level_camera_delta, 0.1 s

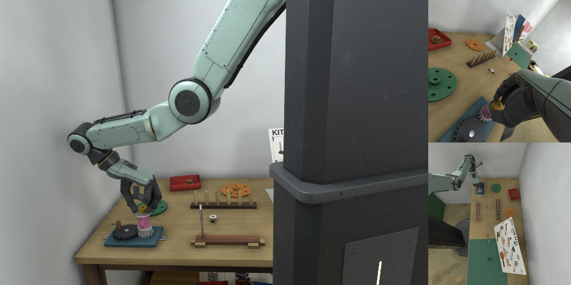R -238 449 847, 0 100 1, 99 0 13, 23, tips 19 35 149, 31 77 150, 8 77 150, -13 52 68. Base. Camera 1321, -1 29 96, 100 5 0

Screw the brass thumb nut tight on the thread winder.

R500501500500495500501t500500499i500501500m500501499r500499500 B500500500
